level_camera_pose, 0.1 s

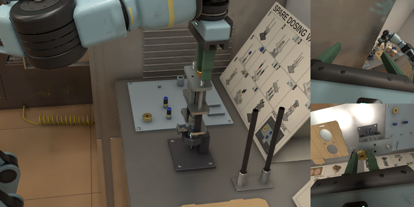R 107 386 689, 0 100 0, -20 0 98, 25. L -338 99 1235, 90 14 -40, -40 -7 -91, 110. Base. Camera 646, 1 56 83, 100 -2 0
R527597422500600500480500598025 L415525559590514460460493409110 B500500500

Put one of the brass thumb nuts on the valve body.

R527598422500600500480500598000
